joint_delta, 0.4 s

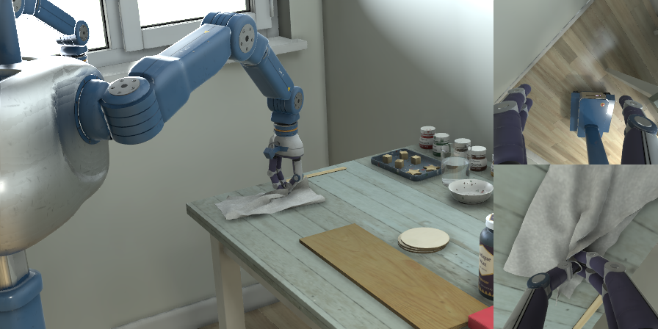R joints 110 15 63 -2 -45 -85, 643 -338 22, 2 5 -100, 30 95 6, 0, tips 0 -3 146, 12 6 147, -12 5 147. L joints 127 0 66 0 -60 90, 659 225 186, 0 0 -100, 0 -100 0, 126, tips 0 75 145, 12 -74 147, -12 -74 147. Torso joints 687. Camera -1117 -874 759, 88 32 -34, 31 -95 -8

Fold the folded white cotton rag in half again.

R516514532486523561500t500513494i500490496m500490496 L499500499500499500500
